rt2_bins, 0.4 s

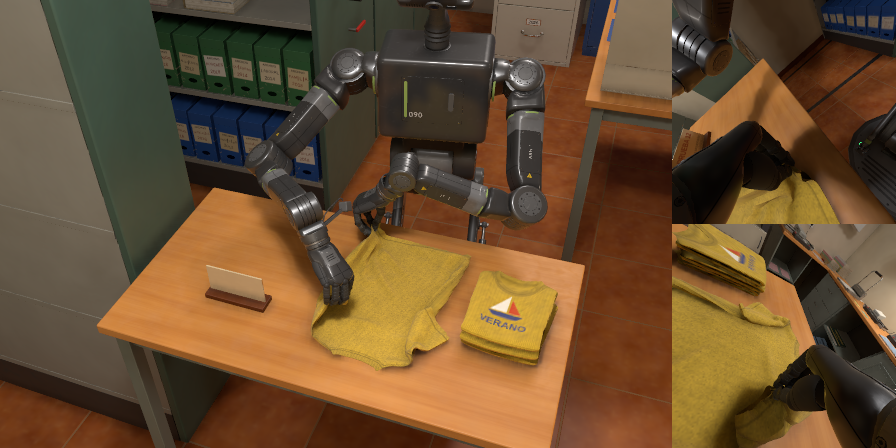R 567 -146 63, 0 1 -100, 67 75 0, 0, tips 16 41 125, 22 53 126, 4 49 125, -13 47 122, -28 49 110. L 289 -122 49, 1 8 -100, 19 98 8, 0, tips 12 -42 124, 22 -50 126, 2 -52 126, -13 -47 122, -27 -49 109. Base. Camera 1717 157 1260, -75 -20 -64, -22 98 -5

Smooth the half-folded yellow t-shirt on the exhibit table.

0 133 133 132 128 127 120 255 128 128 128 128 128 128 128 128 128 128 128 128 128 128 128 129 133 130 131 128 128 255 128 128 128 128 128 128 128 128 128 128 128 128 128 128 128 128 128 128
